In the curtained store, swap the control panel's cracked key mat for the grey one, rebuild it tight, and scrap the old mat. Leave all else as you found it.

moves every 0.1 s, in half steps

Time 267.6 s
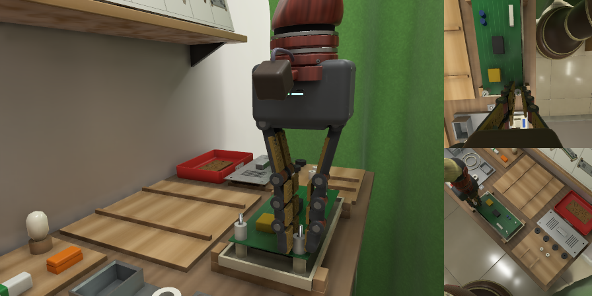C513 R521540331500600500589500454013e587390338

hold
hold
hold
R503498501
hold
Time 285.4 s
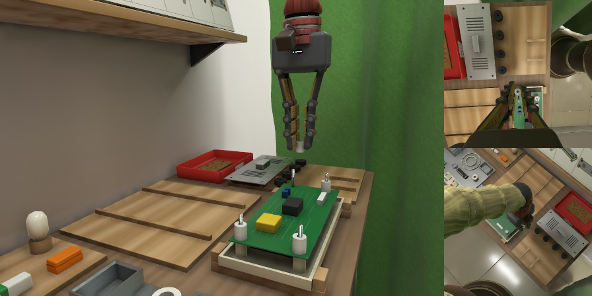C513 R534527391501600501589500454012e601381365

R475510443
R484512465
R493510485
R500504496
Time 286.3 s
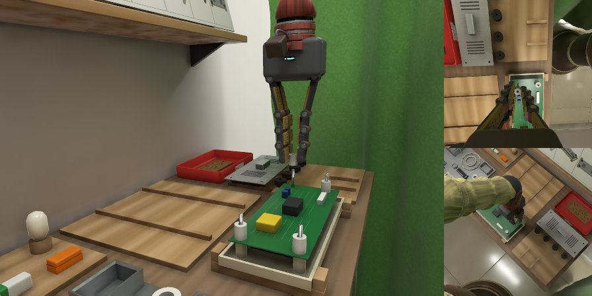C513 R530530383500600500589500454012e597383363

R503504498501500502500
R503508498
R503508498
R502506499
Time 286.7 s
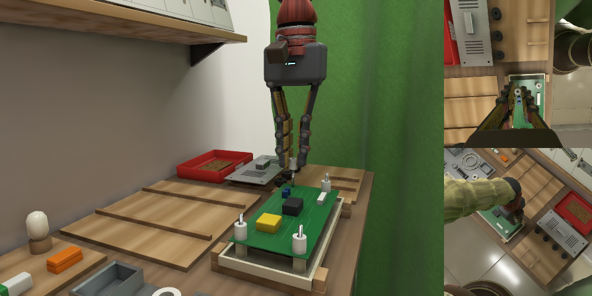C513 R530532383500600500589500454012e596384363

R502504499
R502502499
R503502498
R503504498
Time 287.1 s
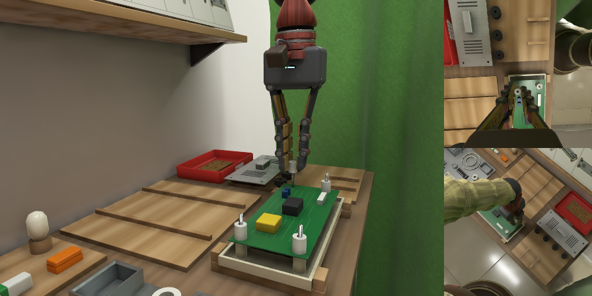C513 R530533383500600500589500454012e596384363

R502508499
R502508499
R502508499
R503508498
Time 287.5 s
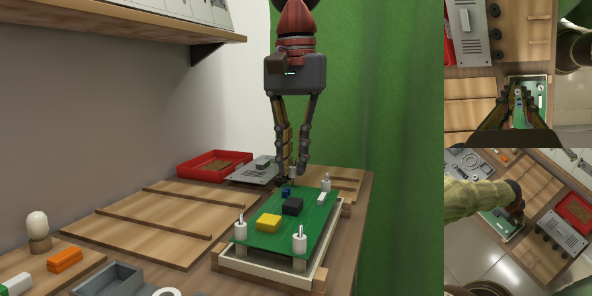C513 R530536383500600500589500454012e594386363

R503508498
R502508499
R502508499
R502508499
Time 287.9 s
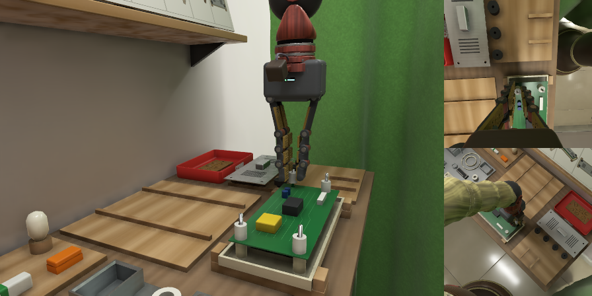C513 R530538383500600500589500454012e593387364

R502508499
R502508499
R503506498
R503502498
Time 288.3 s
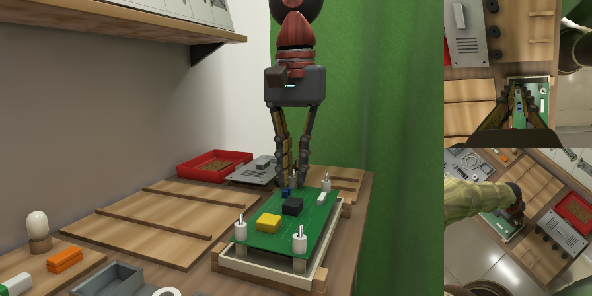C513 R530540383499600500589501454012e592388364

hold
hold
R503500498500500500515
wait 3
R502498499
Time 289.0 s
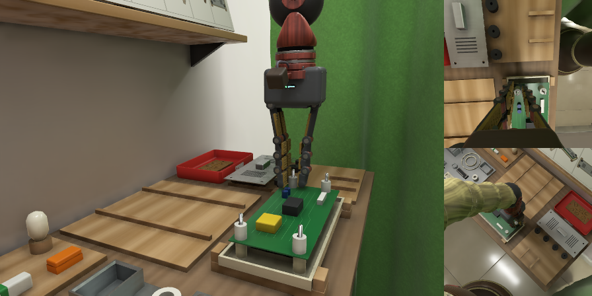C513 R530540383500600500589500454022e592389364

hold
hold
hold
hold
R502482499500500500507
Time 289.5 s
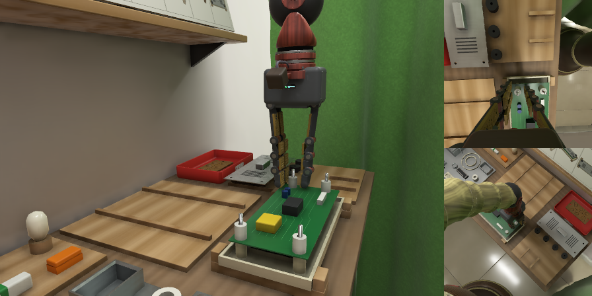C513 R530540383500600500589500454027e592389364

R502464499
R502446503
R502438511
R496446541
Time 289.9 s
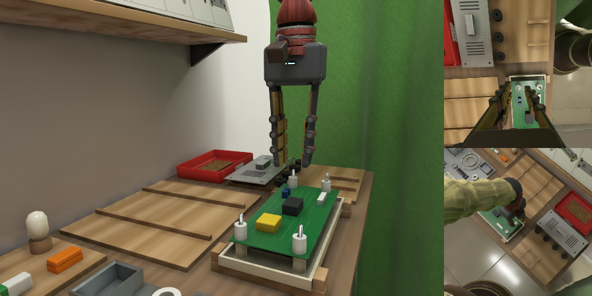C513 R530530385499600500589501454034e597384363

R490460576
R487482601
R486492614
R485498617
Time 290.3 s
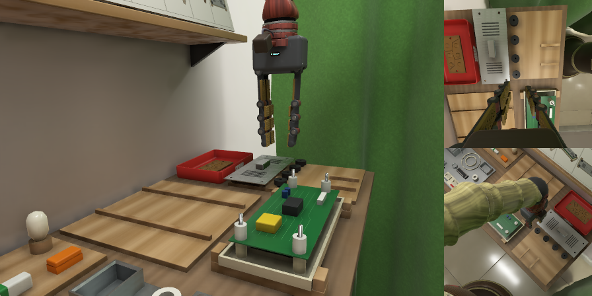C513 R527527406500600499589500454034e596385372

R485496617
R487506613
R488520606
R491544582
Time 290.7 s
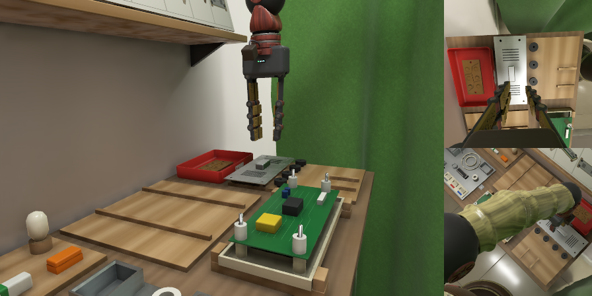C513 R523530429500600499589500454034e592392384

R494560554
R498554523
R500534507
R502514496
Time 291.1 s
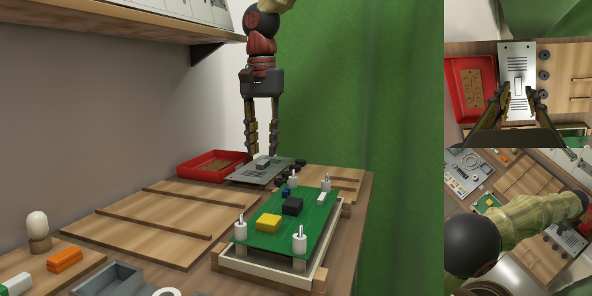C513 R522540434500600500589500454034e588400390

hold
hold
hold
R501510502500502500500
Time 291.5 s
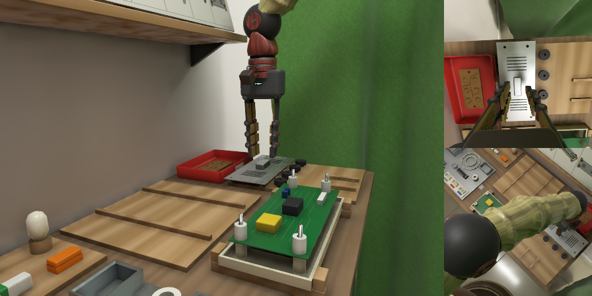C513 R523540434500600500589500454034e588401390

R499522503
R501528502
R502524499
R503512498
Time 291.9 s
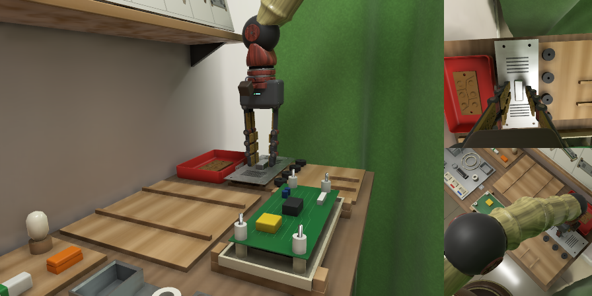C513 R522546434500600500588500453034e586404392

hold
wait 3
R502496499500500500476
hold
hold
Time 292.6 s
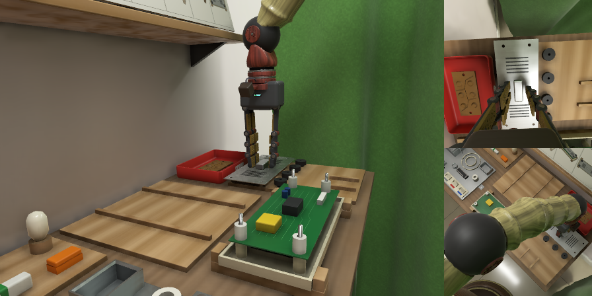C513 R522546434500600500588500453034e586404392

hold
hold
hold
hold
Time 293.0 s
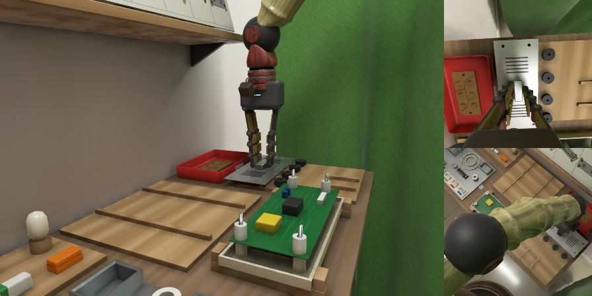C513 R522546434500600500588500453020e586404392

hold
hold
hold
R502490499
